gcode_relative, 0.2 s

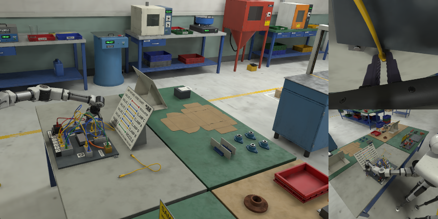R 776 324 19, -35 43 -83, -77 -63 0, 13. Base. Camera 574 -1567 1003, 35 83 -43, 93 -37 5

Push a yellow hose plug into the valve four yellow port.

G91 G1 X0.0 Y0.0 Z0.0 A0.0 B0.0 C0.0 S0.0
